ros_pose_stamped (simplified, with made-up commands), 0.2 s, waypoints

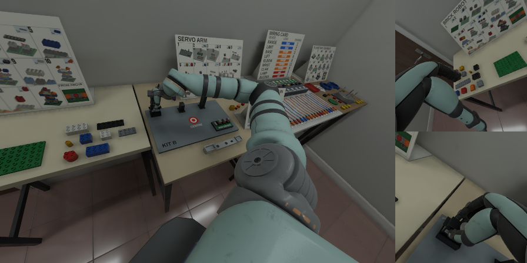R 566 -324 860, 10 26 -96, 92 -38 0, 15, tips 13 24 104, 18 52 105, 3 52 105. L 492 252 1102, 0 0 -100, -100 0 0, 81, tips 13 10 103, 18 -89 104, 3 -90 105. Base. Head -49 41. Camera 174 -64 1262, 32 -57 -75, -73 -65 19
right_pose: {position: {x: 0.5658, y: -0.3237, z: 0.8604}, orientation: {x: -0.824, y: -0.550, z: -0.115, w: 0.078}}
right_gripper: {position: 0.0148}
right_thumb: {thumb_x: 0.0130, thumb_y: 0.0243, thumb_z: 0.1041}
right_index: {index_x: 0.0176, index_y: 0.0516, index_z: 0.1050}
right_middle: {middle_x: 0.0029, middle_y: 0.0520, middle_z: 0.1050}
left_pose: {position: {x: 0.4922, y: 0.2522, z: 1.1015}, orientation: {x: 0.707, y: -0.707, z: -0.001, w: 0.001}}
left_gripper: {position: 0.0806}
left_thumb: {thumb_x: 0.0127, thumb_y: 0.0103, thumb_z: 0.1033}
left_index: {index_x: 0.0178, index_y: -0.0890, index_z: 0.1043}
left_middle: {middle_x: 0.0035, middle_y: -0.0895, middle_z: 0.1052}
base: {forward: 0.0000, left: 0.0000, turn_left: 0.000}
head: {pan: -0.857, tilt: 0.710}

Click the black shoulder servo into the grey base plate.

right_pose: {position: {x: 0.5646, y: -0.3215, z: 0.8586}, orientation: {x: -0.824, y: -0.553, z: -0.114, w: 0.052}}
right_gripper: {position: 0.0003}
right_thumb: {thumb_x: 0.0147, thumb_y: 0.0416, thumb_z: 0.0984}
right_index: {index_x: 0.0170, index_y: 0.0399, index_z: 0.1010}
right_middle: {middle_x: 0.0032, middle_y: 0.0470, middle_z: 0.1031}
left_pose: {position: {x: 0.4924, y: 0.2520, z: 1.1015}, orientation: {x: 0.707, y: -0.707, z: -0.001, w: 0.001}}
base: {forward: 0.0000, left: 0.0002, turn_left: 0.000}
